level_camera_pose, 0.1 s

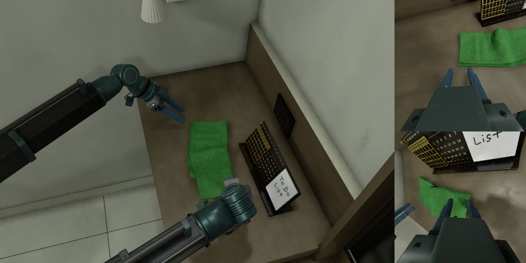R 96 872 464, 4 80 60, 19 58 -79, 36. L -56 865 727, 63 77 3, 5 -1 -100, 36. Camera 1706, 0 80 61, 100 0 0
R524718366504580560519558421036 L486716432563577503505499400036

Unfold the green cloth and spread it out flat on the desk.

R524713364519572567524562426036 L492719430559581501503500400036
